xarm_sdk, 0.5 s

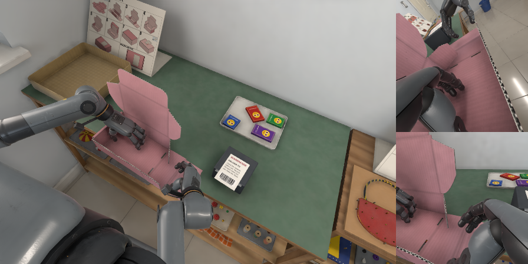R 377 -113 57, 6 64 -77, 99 -11 -1, 59, tips 17 9 123, 27 84 125, 6 85 125, -16 85 121. L 450 124 18, 1 -2 -100, -16 99 -2, 84, tips 17 4 123, 28 -96 125, 6 -96 124, -17 -97 121. Base. Camera 90 -269 773, 56 18 -81, 39 -92 7
right.set_servo_cartesian([376.9, -112.7, 56.6, -179.0, -39.9, 83.0])
right.set_gripper_position(522)
right.move_thumb(16.9, 9.2, 123.3)
right.move_index(27.0, 84.5, 124.6)
right.move_middle(5.6, 84.8, 124.8)
right.move_ring(-16.0, 84.6, 121.2)
left.set_servo_cartesian([450.1, 123.8, 17.8, -178.9, 0.3, -171.0])
left.set_gripper_position(743)
left.move_thumb(16.8, 4.1, 123.1)
left.move_index(28.1, -96.4, 124.9)
left.move_middle(5.6, -96.4, 124.5)
left.move_ring(-17.0, -96.6, 121.1)
base.move(0.0, 0.0, 0.0)

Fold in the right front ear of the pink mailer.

right.set_servo_cartesian([358.0, -103.8, 53.5, -180.4, -40.9, 76.9])
right.set_gripper_position(685)
right.move_thumb(16.8, 0.4, 123.4)
right.move_index(27.8, 92.1, 124.7)
right.move_middle(5.6, 93.5, 124.8)
right.move_ring(-16.8, 92.3, 121.2)
left.set_servo_cartesian([450.5, 124.8, 6.0, -179.4, -0.4, -170.9])
left.set_gripper_position(735)
left.move_thumb(16.8, -1.0, 124.1)
left.move_index(28.6, -96.4, 124.9)
left.move_middle(5.6, -103.0, 125.5)
left.move_ring(-16.6, -96.9, 121.0)
